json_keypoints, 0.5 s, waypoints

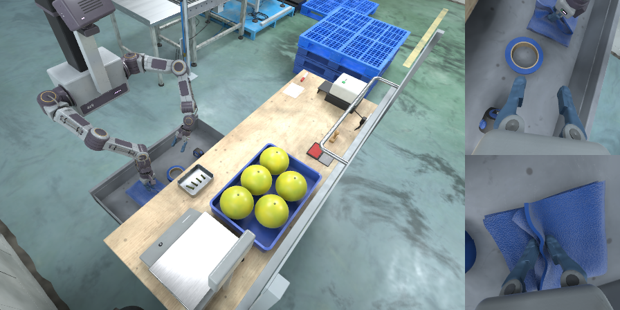R 447 -101 777, 24 -17 -96, 0 -99 17, 6. L 427 144 896, -1 -58 -82, -99 -13 10, 51. Base. Camera 1201 -463 2069, -34 52 -79, 78 62 7
{"right": {"points": [417.8, -81.2, 892.1, 446.6, -88.4, 775.1, 446.5, -114.0, 779.6]}, "left": {"points": [427.6, 213.2, 993.9, 392.0, 139.2, 899.5, 461.8, 148.4, 892.4]}, "base": [0.0, 0.0, 0.000]}

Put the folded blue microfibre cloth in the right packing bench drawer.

{"right": {"points": [419.5, -28.6, 915.3, 450.5, -63.3, 804.0, 450.4, -85.7, 813.6]}, "left": {"points": [427.6, 213.9, 994.0, 391.9, 140.0, 899.6, 461.8, 149.2, 892.5]}, "base": [0.2, 0.0, 0.000]}
